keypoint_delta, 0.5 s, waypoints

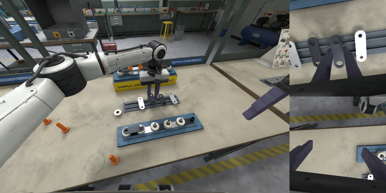R 390 254 164, 0 100 0, -100 0 0, 128. L 43 402 372, 0 100 0, -98 0 -20, 28. Base. Camera 452, 0 72 69, 100 0 0

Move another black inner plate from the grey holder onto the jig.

R500500499 L504464479510500510490500490 B500500500
